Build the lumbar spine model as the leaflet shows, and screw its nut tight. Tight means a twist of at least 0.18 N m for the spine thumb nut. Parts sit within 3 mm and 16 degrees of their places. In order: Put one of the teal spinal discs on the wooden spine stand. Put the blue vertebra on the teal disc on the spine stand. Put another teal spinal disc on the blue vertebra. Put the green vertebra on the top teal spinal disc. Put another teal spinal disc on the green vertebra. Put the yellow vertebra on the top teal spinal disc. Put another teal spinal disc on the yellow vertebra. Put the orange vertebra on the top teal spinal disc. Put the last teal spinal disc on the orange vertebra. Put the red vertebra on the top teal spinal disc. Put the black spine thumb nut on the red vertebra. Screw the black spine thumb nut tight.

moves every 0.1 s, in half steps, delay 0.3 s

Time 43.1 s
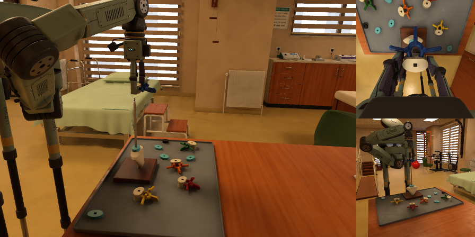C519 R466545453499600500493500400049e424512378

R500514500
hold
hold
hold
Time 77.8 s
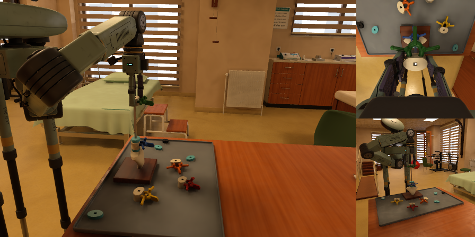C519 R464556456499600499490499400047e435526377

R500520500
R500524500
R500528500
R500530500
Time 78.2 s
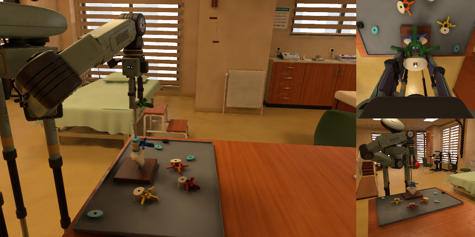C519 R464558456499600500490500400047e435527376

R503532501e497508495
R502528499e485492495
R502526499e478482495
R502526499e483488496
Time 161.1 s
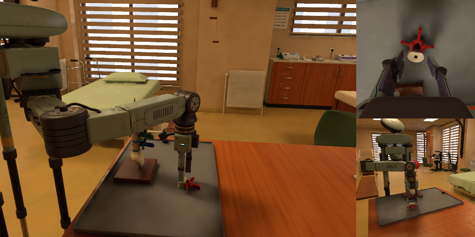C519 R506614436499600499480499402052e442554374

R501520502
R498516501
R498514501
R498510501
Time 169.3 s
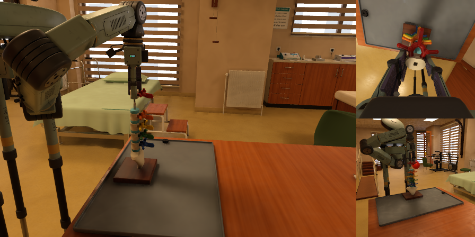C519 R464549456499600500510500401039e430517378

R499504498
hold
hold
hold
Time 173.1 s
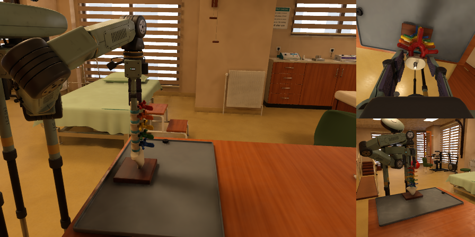C519 R464559456499600500510500401051e430521376

R498464501
R498460501e495478510
R501460502e495476510
R501460502
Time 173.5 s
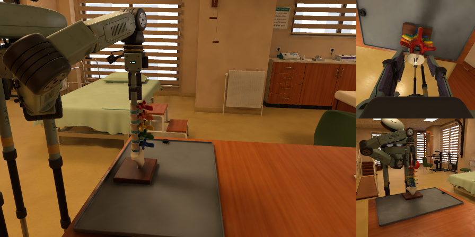C519 R464553456499600500510500400051e430519377

R500464500
R499470498
R500478500
R500484500
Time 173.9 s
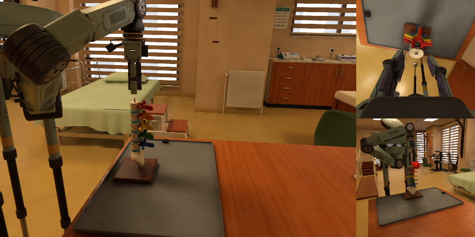C519 R464544456499600500510500401051e429515379

R500492500
hold
hold
hold
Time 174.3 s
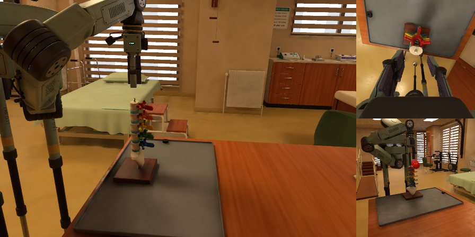C519 R464540456499600500510500401051e429513380

hold
R501500497 B500501500
R500500496 B500502500
R500500496 B499503500
R499500494 B499503500
R499500491 B499504500
R500500488 B499505500
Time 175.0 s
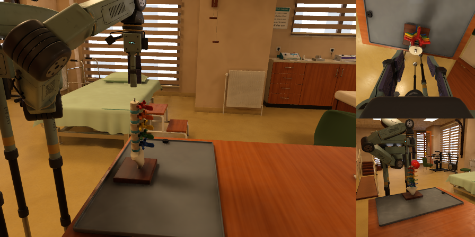C519 R464540456499600500510500400051e429513381

R500500488 B498506500
R499500487 B498507500
R498500482 B498508500
R500500481 B498509500
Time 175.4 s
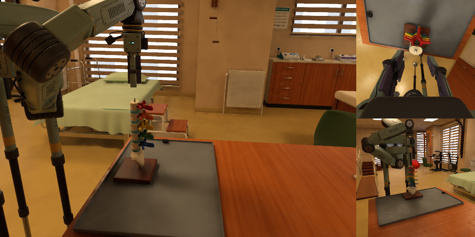C519 R464540456499600500510500401051e428514381

R500500481 B498509500
R499500479 B498510500
R498500478e485504491 B498511500
R498500478 B498512500
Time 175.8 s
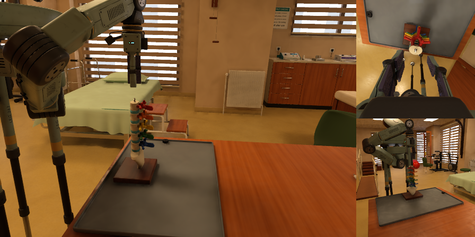C519 R464540456499600500510500400051e427516383

R498500478 B497512500
R499500472 B497512500
R499500472 B497513500
R497500473 B497514500
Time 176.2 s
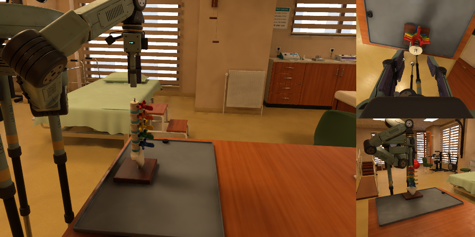C519 R464539456499600500510500401051e425518385

R498500471 B496515500
R498500471e478508488 B496515499
R497500469e472502489 B497515499
R497500469e471498492 B497515500
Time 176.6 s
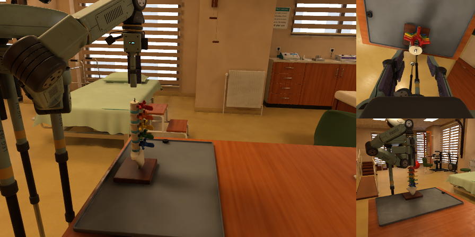C519 R464540456499600500510500401051e422521388

R499500468e469498491 B496515500
R499500468e469498491 B496516500
R498500466e467498492 B496517500
R499500468e468498494 B497516500
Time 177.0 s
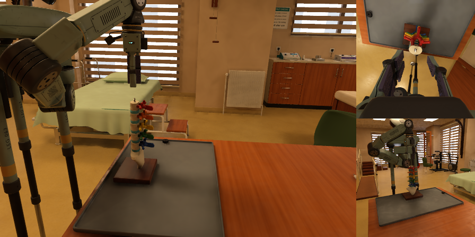C519 R464540456499600500510500400051e417522392

R499500468e471498495 B497516500
R498500466e471498495 B496517500
R498500466e469498496 B496517500
R497500469e469498496 B496516500
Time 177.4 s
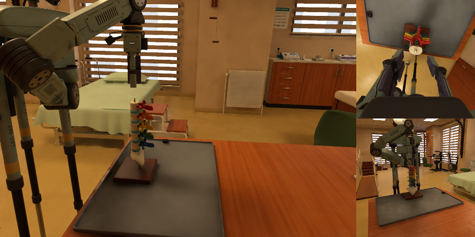C519 R464540456499600500510500400051e410522398

R498500463e472498496 B496517500
R499500465e472498496 B496517500
R499500468e473498498 B496517500
R497500469e476498499 B496516500
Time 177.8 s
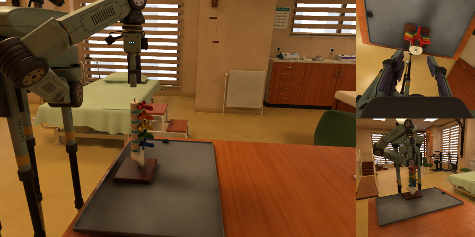C519 R464540456499600500510500400051e404522404

R497500464e476500499 B496516500
R498500466e477498500 B497516500
R498500471e479498501 B497515500
R498500471e481498500 B497515499
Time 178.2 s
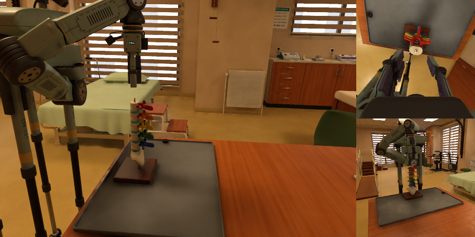C519 R464540456499600500510500400051e399522411

R497500469e481498500 B496515499
R498498471e482498502 B496514500
R499500472e482498502 B497514501
R497500473e486500500 B497513500
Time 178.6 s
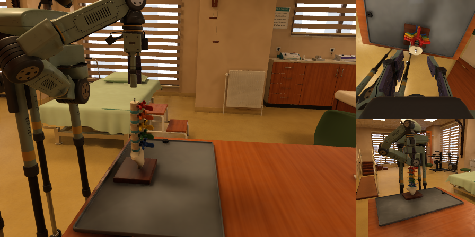C519 R464540456499600500510500400051e394522418

R500500477e488500500 B497512500
R499500475e487500501 B497512500
R498500478e487498501 B498511500
R499500479e489498502 B498511500
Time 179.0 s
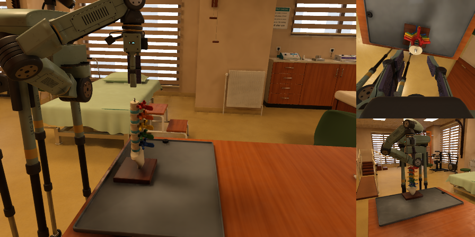C519 R464540456499600500510500400051e391521424

R499500479e491500501 B498510500
R498500482e493500500 B498509500
R498500482e493500500 B498508500
R499500484e494500501 B498507500
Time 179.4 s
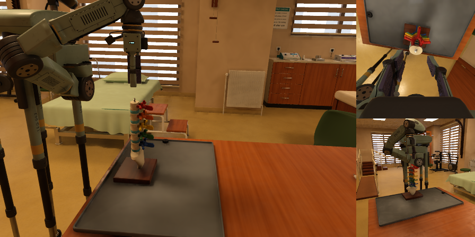C519 R464540456499600500510500400051e389521430

R499500487e494500501 B498506500
R498500489e496498500 B499506500
R499500491e496498500 B499505499
R500500493 B499504499
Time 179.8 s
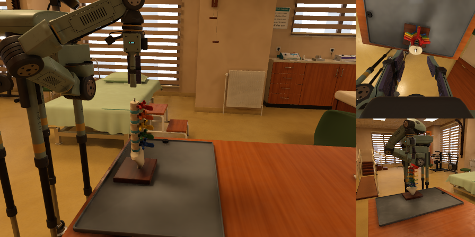C519 R464540456499600500510500400051e388521433

R500500493 B499503500
R499500494 B500503501
R501500497
hold
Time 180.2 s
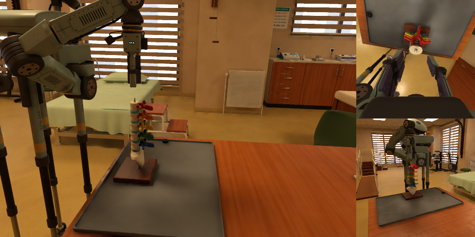C519 R464540456499600500510500400051e387521436

hold
hold
hold
hold
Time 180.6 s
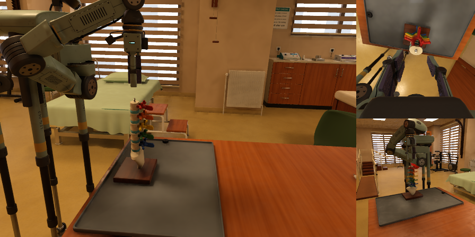C519 R464539456499600500510500400051e387521436

B500503500
B499509500
B498516500
B497522500
B497527500
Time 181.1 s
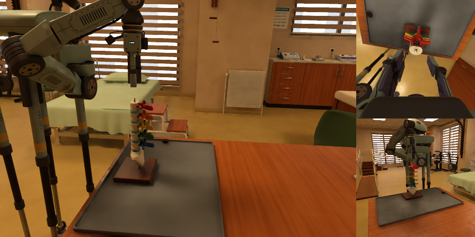C519 R464539456499600500510500400051e387521437

B496532500
B496536501
B496538501
B495539500
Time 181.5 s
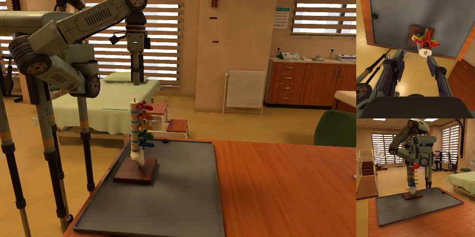C519 R466539465499600500510500400051e389521446

B495540500
B495540500
B496538500
B496535500
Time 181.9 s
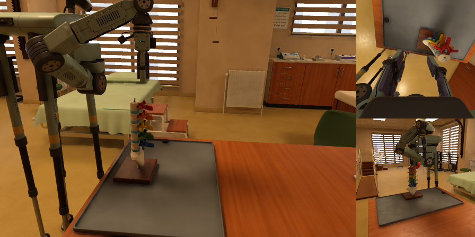C519 R469540482499600500510500400051e392521462

B496532501
B497528501
B497522500
B498517500
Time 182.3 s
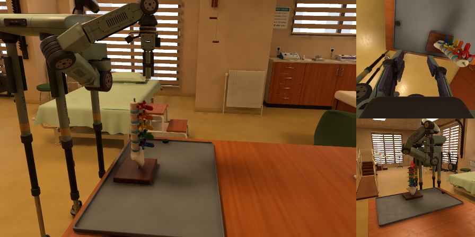C519 R472539499499600500510500400051e395521479

B499511500
hold
hold
hold
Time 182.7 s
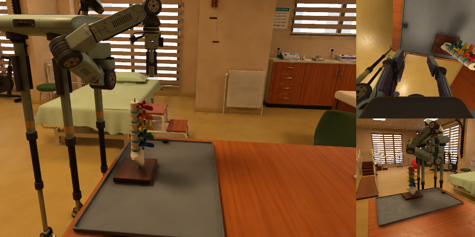C519 R473539509499600500510500401051e397521489

hold
hold
hold
hold
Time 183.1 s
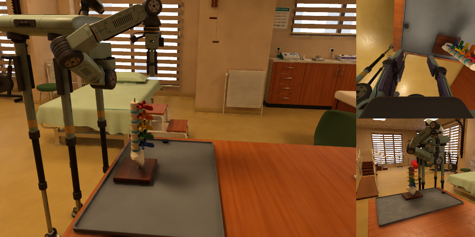C519 R474539510499600500510500401051e397521490

R501504502500504500500
R504508502500510500500
R503512505500516500500
R504518507500520500500
R505524508500524500500
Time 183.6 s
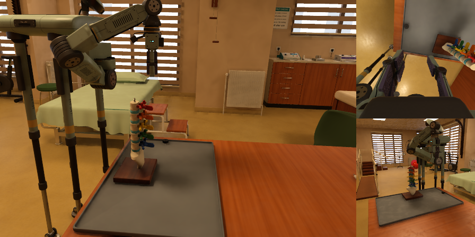C519 R474540510499600500509500400051e397521490

R506528510500530500500
R507530512500532500500e499504498
R507530512500532500500
R508530509500532500500
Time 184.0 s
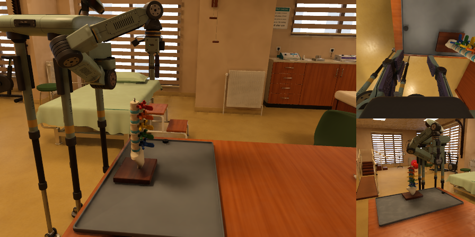C519 R475544512499600500494500400051e396521490

R508530509500532500500
R509530511500530500500e504508495
R511530510500530500497e506510494
R511530510500532500500
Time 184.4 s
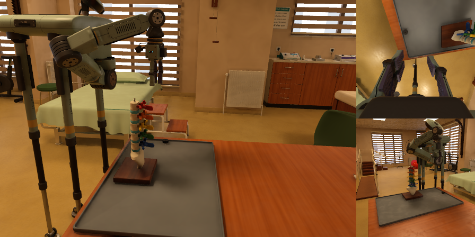C519 R476550514499600500470499405051e395521491

R510528513499532498500
R509528511499532498500
R508530509502530499500e504508495
R508532509502532499500e506512494
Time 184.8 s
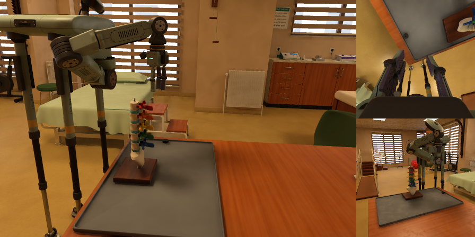C519 R478557516498600500448499415048e397521490

R507532507500532500500
R506530510500530500500
R506530510500530500500
R508532509500532500500e508510495
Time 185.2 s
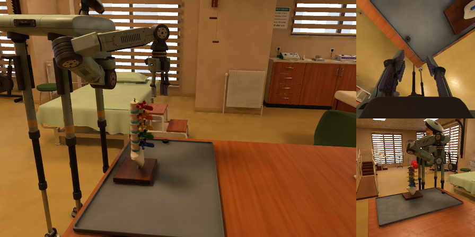C519 R480564519499600500429499430048e397522490

R506534510500532500500e511526488
R508534509499532498500e511522491
R510532508500530500500e510506496
R508536509500530500500e506500499
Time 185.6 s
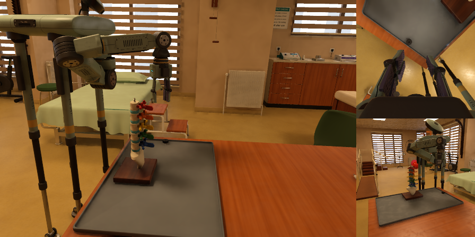C519 R482571521499600500414499449048e399522490

R506538510500532500500e506516491
R505540511500532500500e512534485
R505542511500530500497e513526490
R505546508499530498500
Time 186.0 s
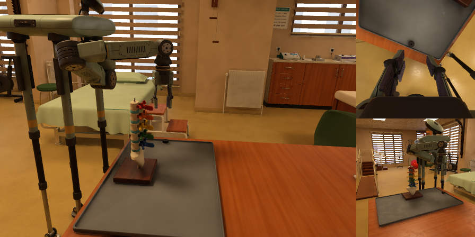C519 R484579523499600500404499471048e401524488

R507552507499532498500
R507560507502530499500
R507572507502526499500
R503572505500518500500
